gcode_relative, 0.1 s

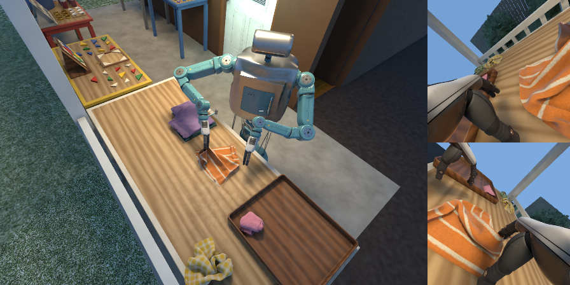R 469 -220 904, 13 6 -99, 90 42 14, 95, tips 15 -9 124, 21 102 126, 4 102 125. L 487 49 896, 15 1 -99, -99 -5 -15, 90, tips 15 6 124, 21 -100 126, 4 -99 125. Base. Camera 1300 96 1970, -61 -19 -77, -35 94 4

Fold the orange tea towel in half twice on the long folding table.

T1 G91 G1 X-1.9 Y-0.8 Z0.3 A0.0 B-0.2 C0.0 S96.0
T1 M100 (index) 0.1 1.7 -0.5
T2 G91 G1 X-0.5 Y0.7 Z0.2 A0.0 B0.0 C0.0 S89.6
